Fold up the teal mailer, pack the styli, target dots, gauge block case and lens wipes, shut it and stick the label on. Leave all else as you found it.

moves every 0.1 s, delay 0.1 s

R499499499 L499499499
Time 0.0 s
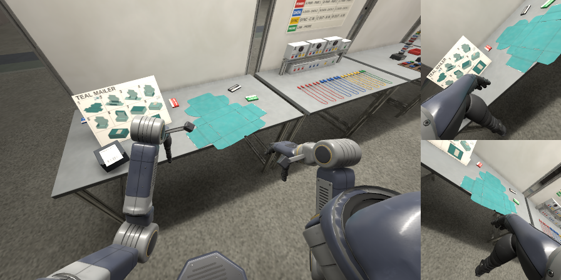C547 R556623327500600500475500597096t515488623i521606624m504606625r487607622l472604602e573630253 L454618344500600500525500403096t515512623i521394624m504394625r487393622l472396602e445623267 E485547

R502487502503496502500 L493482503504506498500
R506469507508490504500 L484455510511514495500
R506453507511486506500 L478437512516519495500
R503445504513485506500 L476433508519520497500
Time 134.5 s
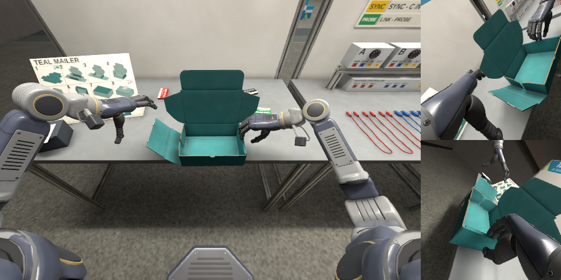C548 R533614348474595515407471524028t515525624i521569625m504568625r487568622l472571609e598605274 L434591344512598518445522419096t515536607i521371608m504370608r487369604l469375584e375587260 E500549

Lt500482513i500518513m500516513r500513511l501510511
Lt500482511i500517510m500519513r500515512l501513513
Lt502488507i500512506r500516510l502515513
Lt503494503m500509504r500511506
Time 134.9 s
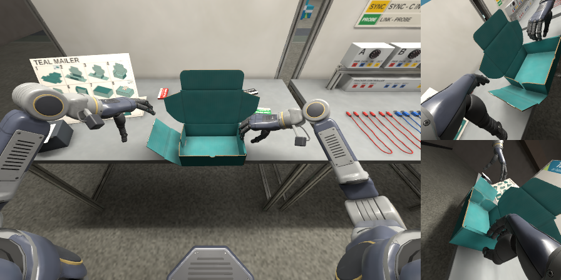C548 R533614348474595515407471524028t515525624i521569625m504568625r487568622l472571609e598605274 L434591344512598518445521419096t515517621i521391622m504388623r488383617l470387596e375587260 E500549

Lt500497501r500507503
Ll501503502
Rm500505503 L505496503500509500500t498491501i500513501m500509500r500510501l501508504
L512488507502523498500t499484501i500516501m500513500r500513500l501510505e504495518
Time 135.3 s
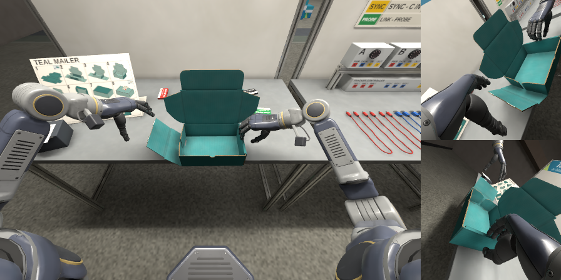C548 R533614348474595515407471524028t515525624i521569625m504568625r487568622l472571609e598605274 L435591344513598517444521420096t516512623i521395624m504394625r488393621l472395602e375587260 E500549

L507488509504532495500t499485501i500513500m500513500r500512500
Rm500504504 L492495508505534490500t500493500m500506500r500505500l500504502
Ri499499500 L477503507505532486500t500497500m500505500r500505500l500505503
L466509506506531484500t500495500i500503500m500501500r500504500
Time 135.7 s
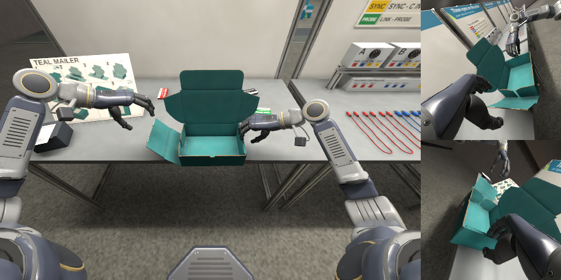C548 R533614348474595515407471524029t515525624i521569625m504569625r487568622l472571609e597605274 L435587347530594513417533455072t515496624i521411625m504408625r488406622l472405607e378588268 E500549

L464513505506529484500t500499500i500500501m500503500
Ri500499500m500504505 L468516505505525486500
L476521505503520489500r500501500
L492532503502511493500e509501514
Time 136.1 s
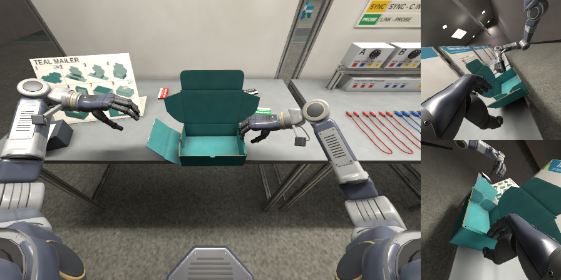C548 R533614348474595515407471524028t515525624i521568625m504568625r487568622l472571609e598605274 L421593348555583504417556494069t515495624i521411626m504411625r488410621l473410609e384590277 E500549

L505541501500504497500e508514500
L510545500499501499500e508519496
L513542500500500498500e509519496
L520532501500500497500
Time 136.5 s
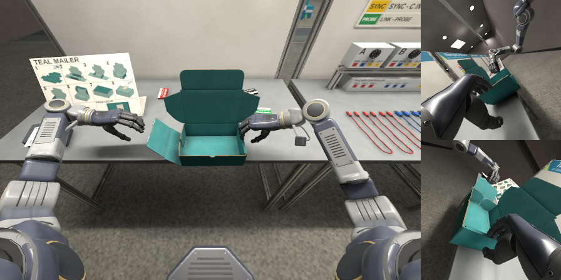C548 R533614348474595515407471524028t515525624i521568625m504568625r487568622l472571609e598605274 L423610348561579500421561500069t515495624i521411626m504411625r488411621l473410609e388593280 E500549

Rm500505505 L526518501500500496500
L528499500500500496500
L529485500500499496500
L531482501500499495500
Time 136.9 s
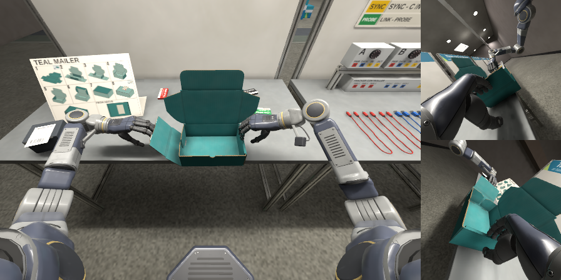C548 R533614348474595515407471524028t515525624i521568625m504568625r487568622l472571609e598605274 L434615348566575500425566500069t515495624i521411626m504411625r488411621l473410609e393601279 E500549

L532485501500500494500e506509499
L533490501500500493500e507509500
L534493501500500493500
L535495501500500493500
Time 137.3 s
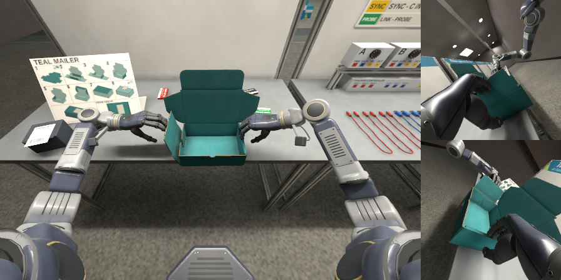C548 R533614348474595515407471524028t515525624i521568625m504568625r487568622l472571609e598605274 L448608349572569501431572499069t515495624i521411626m504412625r488411621l473410609e396605278 E500549

Ri500501500 L533498500500500495500i500501499
L525502500500500500500l500499500
Rm499505505 L519504500500500505500t500499500m500501500r500501500
L516505501500500508500
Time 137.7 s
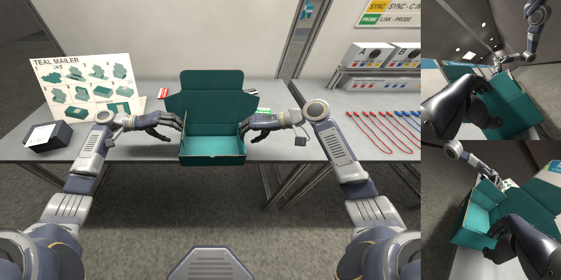C548 R533614348474595515407471524028t515525624i521569625m504569625r487568622l472571609e598605274 L461608349575567501433575500068t515495624i521412625m504412625r488411621l473410609e400610278 E500549

L514506501500500509500t500498500i501502500r500503500l500502500e497495503
Ri500499500m500506505 L512506501500500510500t500491500i500506500m500502500r500503500e495493503
L511506501500500511500t501481499i500511500m500505500r500504500l500504500
L510506501500500511500t502468495i500517499m500510500r500503500
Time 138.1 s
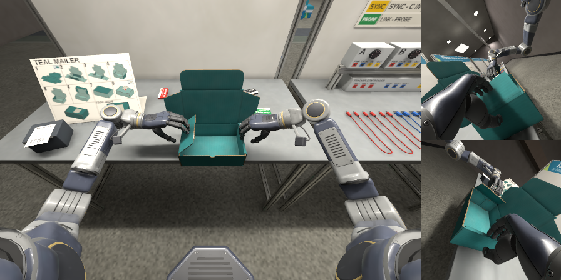C548 R533614348474595515407471524028t515525624i521568625m504568625r487568622l472571609e598605274 L466610349565576501424565500060t515489624i521417625m505412625r488414621l473412609e400608280 E500549

L509507501500500512500t502472494i500517498m500512499r500504500l500503500
L507508501500500514500t499513501i500496500m499502500
L509508500500500515500t498518502i500491501m499499501r500504500l500503500
L509509500499500516500t498522503i500489502
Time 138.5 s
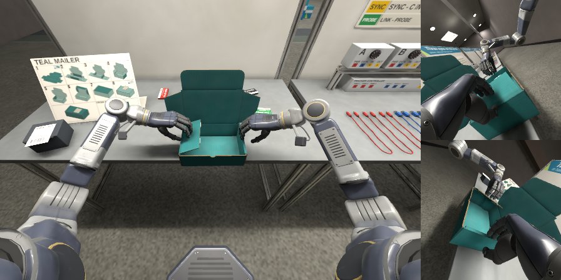C548 R533614348474595515407471524028t515525624i521568625m504567625r487568622l472571609e598605274 L469612349549587501413549500036t516475623i521426624m504421625r488418621l473416609e399604283 E500549

L507508501499500516500t499507501i500496501m500502501r500503500l500503500e496483511
Rm500506504 L505508501500500516500t500498500i500502500e496481511
L504509501500500516500t500498500i500501500m500500501r500502500l500502500
L503510501500500515500t501486498i500507499m500503499
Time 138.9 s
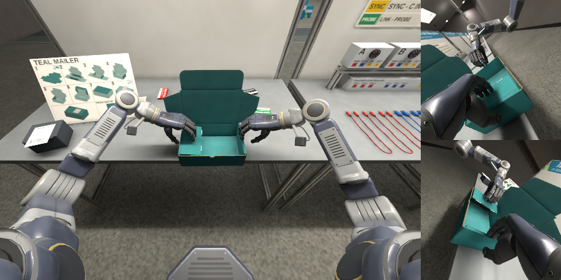C548 R533614348474595515407471524028t515525624i521568625m504569626r487568622l472571609e598605274 L470616349526596500404526499051t515487625i521420626m504423625r488421622l473419609e397597288 E500549

L503511501500500514500t502475495i500512498m500507498r500503500l500503500
L502514500500500512500t501480497i500510499m500506499r500505500l500505500
L502516500500500509500t501488498m500507499r500507500l500507500
Ri500501500 L502517500499500506500t501489499
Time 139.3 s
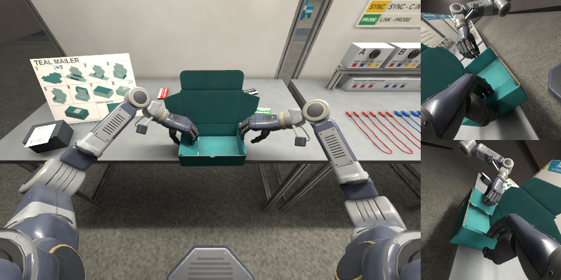C548 R533614348474595515407471524028t515525624i521568625m504569625r487568622l472571609e598605274 L470621349507600501400507499033t515476623i521429625m504427624r488426622l473424609e398591292 E500549

Rm500505504 L502516500499500506500t501486497i500505499m500505500r500506500l500505500
L501514501500500508500t501485496i500506499l500504500
L502512501500500509500t501484496i500506499m500504500r500504500l500504500
L502508500500500509500t501483496i500505499m500504500r500503500l500503500e503490508
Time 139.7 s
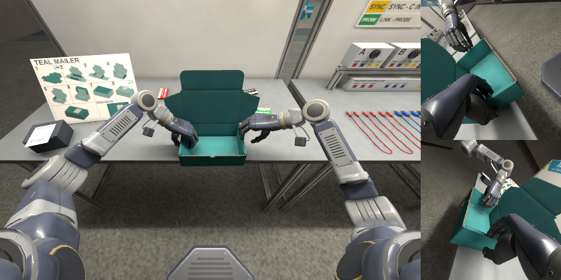C548 R533614348474595515407471524028t515525624i521568625m504569625r487568622l472571609e598605274 L469626349495600500400495499024t516472623i521434624m504433624r488433622l473430609e399590294 E500549

L501505500500500508500t501483496i500505500m500504500l500503500
L500505500499500507500t501481495i500506499m500505499r500502500
L499506500499500505500t502479494i500508499m501506499r500503499l500502500
L497506500499500500500t502477493i500509498m501507499r500503499l500502500
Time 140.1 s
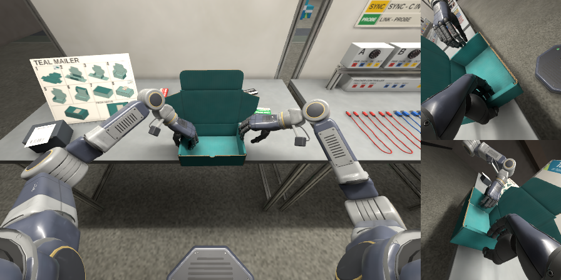C548 R533614348474595515407471524029t515525624i521569625m504570625r487568622l472571609e597605274 L469627349484599500401484499023t515472623i521435624m504434624r488435622l473434609e400586297 E500549

Rm499503504 L495506500499500496500t502476492r500503499
L494507500499500494500
Ri501499500 L494507500499500493500t502475491i499511497m500508497
Rm500502504 L495506500499500492500
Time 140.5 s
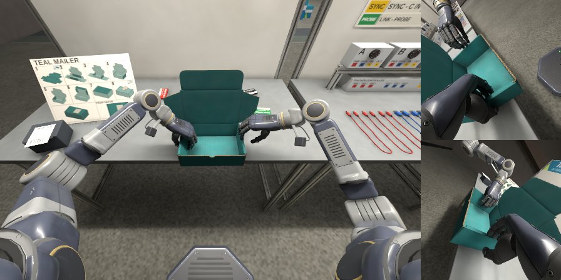C548 R533614348474595515407471524029t515525624i521569625m504570625r487568622l472571609e597605274 L468627349491600501400491499020t516469623i521435625m504434625r488435621l473435609e399588295 E500549

L494506500499500490500t502476491i499513496m500509497r500504499
Ri500499500 L494506500500500489500
L494506500500500489500t503476490i500515495m501511496r501506498
L495506500499500489500t503475490i500518494m501513495l500501500
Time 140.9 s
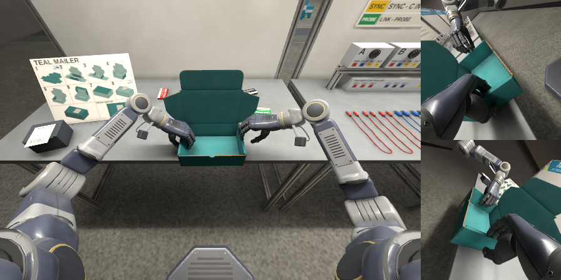C548 R533614348474595515407471524029t515525624i522568625m504569625r487568622l472571609e597605274 L467627349506600501400506499016t515465622i521434625m504434625r487434622l473435609e397593290 E500549

Ri499499500 L496505500499500490500i499518494m501513495r501507498l500503500e498510490
hold
Lt503480491i499514495m500509497r500502500l500503500
Ri500501500m500504505 L502503500500500499500t503479491i500515495m500510497r500502500
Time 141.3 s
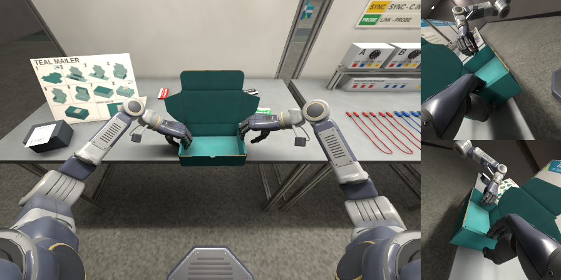C548 R533614348474595515407471524027t515525624i521567625m504568625r487568622l472571609e598605274 L466628349517599500401517499004t515459620i520441623m505440623r488439620l472438609e397597287 E500549

Lt503477489i500516494r500503499
Lt504475488i500516493m500511495r500504499l501502499
Li500517493l501503499
Rm501504504 Lt504474487
Lt504473486r500504499l501501500
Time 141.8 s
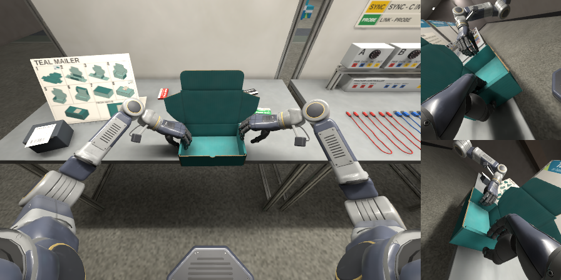C548 R533614348474595515407471524028t515525624i521568625m504568625r487568622l472571609e598605274 L466628349517599501401517500003t515459621i521441624m504441624r488440621l472439609e396597287 E500549

Lt504472485i498518492m501511495l500502500
Rm500504504
Lt502481491i498512495m500508496r500503499l500501500
Lt500495498i499503499m499502499r500501500l501500500
Lt500501500i499499500m499499500r500499500l500499500
Lt500502500i500497500m500497500r500497500l500497500
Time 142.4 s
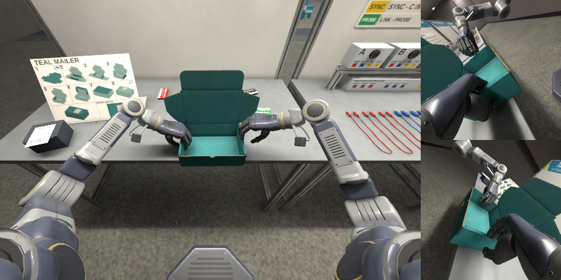C548 R533614348474595515407471524028t515525624i521568625m504569625r487568622l472571609e598605274 L466627349517599501401517500005t516461621i523441624m504441624r488440621l473438609e396597287 E500549

Lt500503500i500496500m500496500r500496500l500496500
Lt500505500i500495500m500494500r500493500l500493500
Lt500509502i499495501m500495501l500494500
Lt500509503i498496501m500496501r500496500
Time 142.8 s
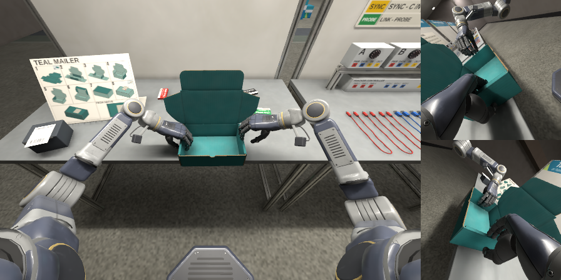C548 R533614348474595515407471524028t515525624i521568625m504569625r487568622l472571609e598605274 L466628349517598500402517499015t516466621i523436624m504435624r488434621l473432609e396598286 E500549

Rm499504504 Ll499498500
Li499498500m500498500
L500495500500499499500t500501500
L499481500500497494500t500501500
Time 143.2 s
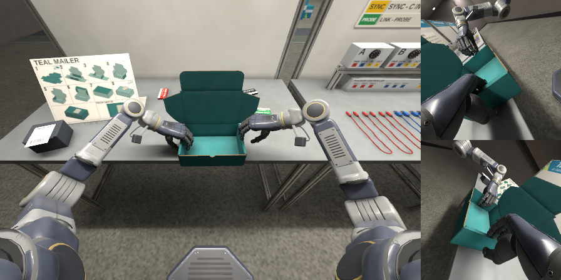C548 R533614348474595515407471524028t515525624i521568625m504569625r487568622l472571609e598605274 L466628349518598500402518499026t515474624i521433625m504432625r488432621l472429609e396598286 E500549

L498468500501493492500
L498463499503488495500
L496467498504485499500e485495487
L489482498503485500500e485498484
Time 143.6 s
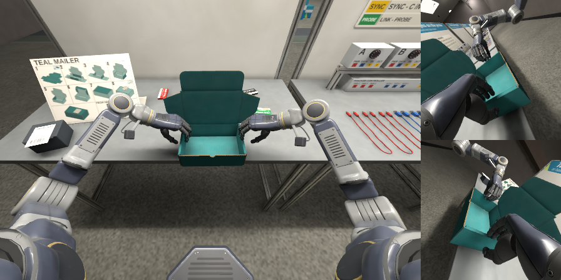C548 R533614348474595515407471524028t515525624i521568625m504569625r487568622l472571609e598605274 L466614348525597507404526487028t515474624i521432625m504432625r488432621l472429609e394598283 E500549

L486497499501488500500e489504483
L491508500500494500500e496507488
L497514501e501507493
L500516501e502508494
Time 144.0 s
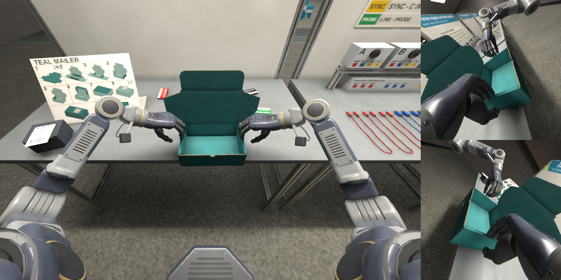C548 R533614348474595515407471524028t515525624i521568625m504569625r487568622l472571609e598605274 L461613348523596512407526474028t515474624i521432625m504432625r488432621l472429609e389598277 E500549

Rm500504503 L500517500i500500501m500500501
Rm501503503 L500517501i500500501
hold
L500516501m500501502
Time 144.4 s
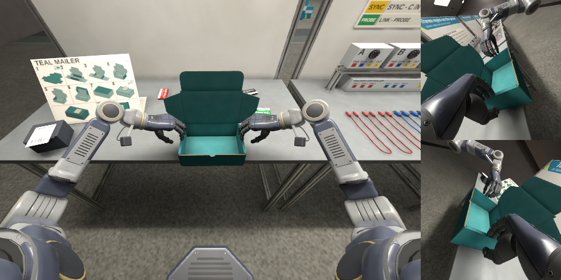C548 R533614348474595515407471524029t515525624i521568625m504570625r487568622l472571609e597606275 L461614349526596514408529474028t515474624i521432625m504431624r488432621l472429609e389601276 E500549

Lm500501503
Rm501502504
Rm501501504 Lm501501503
R498513501 L500514501
R498507503 L500508502
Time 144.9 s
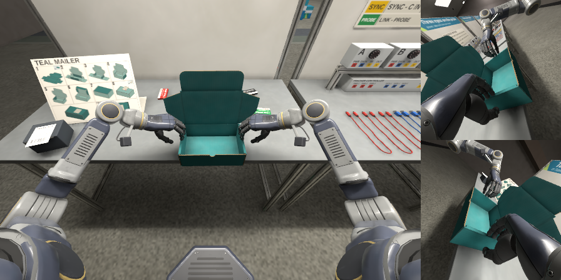C548 R533614348474595515408471525029t515525624i521568625m504570625r487568622l472571609e597606275 L461614349526595514408529474028t515474624i521432625m504431624r488432621l472429609e389601276 E500549

R499503507 L500503506m500502504
R499503517 L500503517
R499504526m499502501 L500505527
R499505529 L500506531499501502500
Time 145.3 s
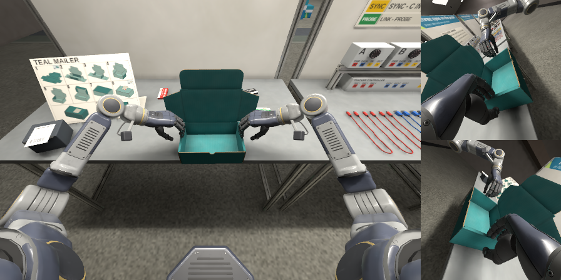C548 R533613353475596513407473524028t515525624i521568625m505569628r487568622l472571609e597603278 L461613353525596513407527474026t515474624i521432626m505435626r488432621l472429609e390599278 E500549

R500504529e493486520 L500506531m499496502e510487523
R500504529499501499500m499501500e493485520 L500506531500501501500m499496501e511487522
R500504526 L499506527m499495501e512489520
R500504515 L500506515m499495501
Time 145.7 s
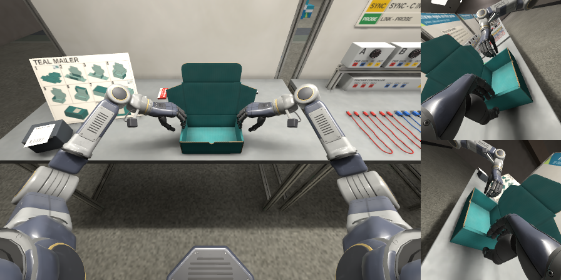C549 R533613364476596512407473525028t515525624i521568625m504568626r487568622l472571609e594597286 L461613365525596512407527476027t515474624i521432626m504434626r488432621l472429609e394593287 E500549

R499501504m499501500 L500503505
R500493500 L500494500m500496502
R498479499499504499500t500496500i500504500m500506500r500504500l500504500 L507486498498502503500t500506501i500494500m500490501r500494500l500494500
R491459497496516496500m500504499 L530480493495509509500t500515501i500486500m500485499r500486500l500486500
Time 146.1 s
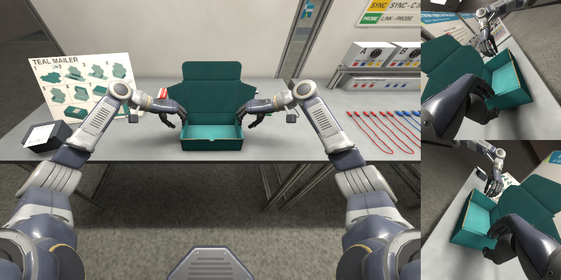C549 R533611366477597511407474526029t515525624i521568625m503570626r487569622l472571609e593594288 L461611367524596511407526476029t515475624i521431626m504429627r488431621l472429609e396591289 E500549

R486445495494528494500m501502499 L550483487493514515500t500518500i500483500m500484498r500482500l501486500e529463538
R484441495494533495500 L557495483494512517500m500490499l501491500e534468534
R484442497495534497500 L551512483497507514500e532486523
R482445500498535499500 L536533489499503507500l500498500e522506510
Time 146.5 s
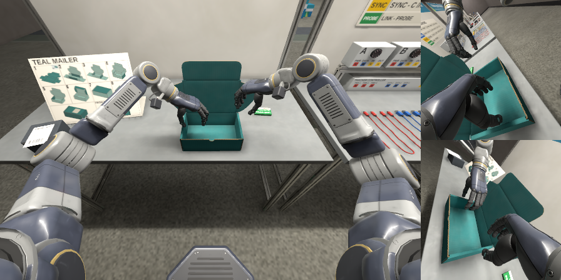C549 R527588365489599511424484563036t515522624i521572625m504573625r487572622l472574609e596582292 L481608361504600500401504490064t515492624i521414626m504413625r487413621l473413610e406579302 E500549

R481447503501537501500 L519547495i500499500l499497499
R480447504502537501500e480448519 L506548498
R481449507501535501500e469444520 L501541499
R483455517499531501500e458449520 L500530499
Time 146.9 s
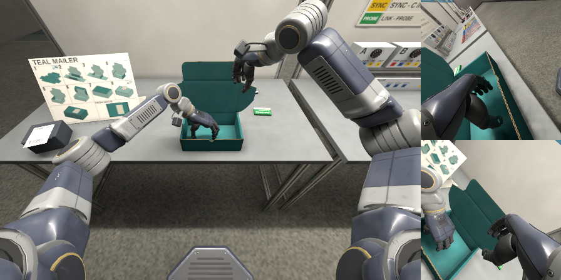C549 R520565367496599516468484593036t515522624i521572625m504573625r487572622l472574609e592560299 L489627359500600499400500492066t515494624i521413626m504412625r487412621l473413610e412585303 E500549

R486464527496525500500e451459518 L500519499501500500500
R491477535494515500500e454473514 L499509500
R495490541493507500500e456484511
R498497537494503500500
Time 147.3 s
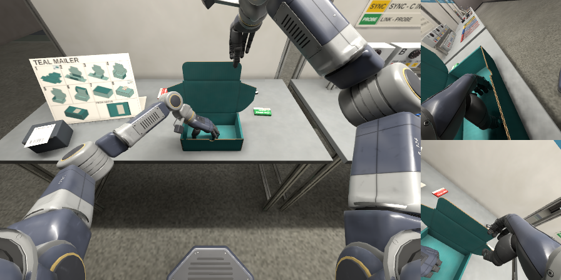C549 R515551380500600510499490600036t515522624i521572625m504573625r487572622l472574609e573541308 L489632360501600501400501492066t515494624i521413626m504413625r487412621l473414610e413588303 E500549

R499500520
R500501506
Lt499499501
Li499499500m500498501
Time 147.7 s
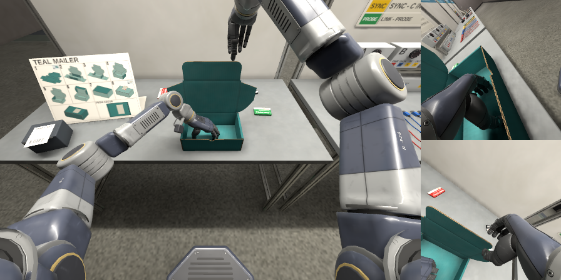C549 R514550387500600506501494600036t515522624i521572625m504573625r487572622l472574609e563538309 L489632360501600500400501492066t516494624i521413626m504414625r487412621l473414610e414588303 E500549

hold
Lt499499500
R501502501 L498509499
R501502501 Li499499499m500497501
Lt498499500
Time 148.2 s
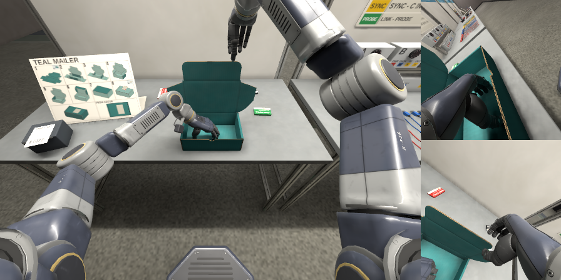C549 R514550388500600506501494600036t515522624i521572625m504573625r487572622l472574609e563539309 L489631360500600501400501492066t516494625i521413626m504413625r487412621l473414610e413588303 E500549

hold
Li501500500
Lt498498500i501501501
R500508503498500500500 Lm499496501
R499520507495499500500
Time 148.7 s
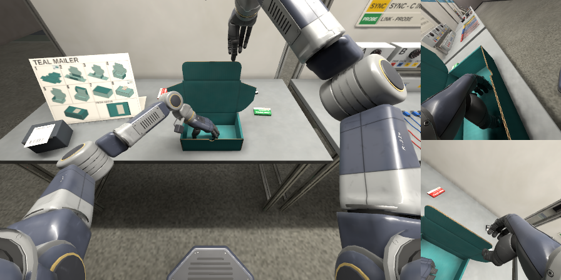C549 R514550388500600506501494600036t515522624i521572625m504573625r487572622l472574609e563539309 L489632360500600501400500492066t515494624i521412625m504413625r487412621l473414610e413588303 E500549

R499530508495499500500
R499533505
R500532502
R501532501e510517501
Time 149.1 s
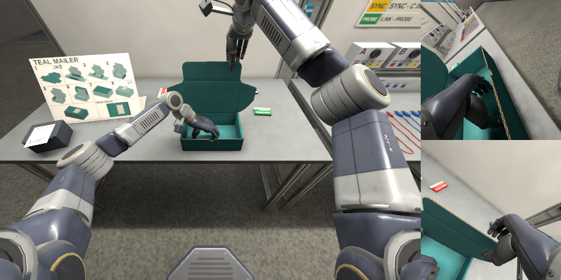C549 R514562390500600500500500600036t515522624i521572625m504573625r487572622l472574609e562544311 L489632360501600501400501492066t515494624i521412626m504413625r487412621l473414610e413588303 E500549

R501525500t500509500i500492500m500492500r500491500l500491500e509511500
R500512500t500512500i500488500m500488500r500488500l500487500e502506501
Rt500512500i500488500m500488500r500489500l500489500
Rt501505499i500497499m500499499r500495500l500496500 Lt498498500
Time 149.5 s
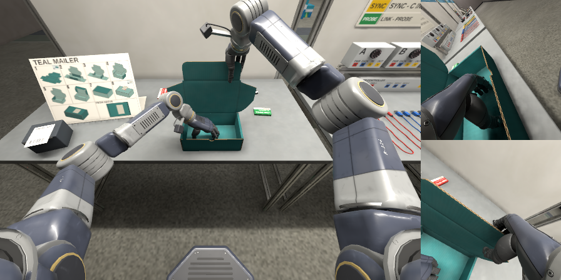C549 R514572391500600501500499600022t515529624i521565626m504566625r487565622l472567609e565550311 L489632360501600501400501492066t515494624i521412626m504413625r487412621l473414610e413588303 E500549

Rt502518494i500490497m500495498r500497500l500498500 Lm500496501
Rt500501500i500499500m500499500
Rt501512496i499492498m500495499 Li500502499
Rt503522489i499486494m500493497r500496500l500496500
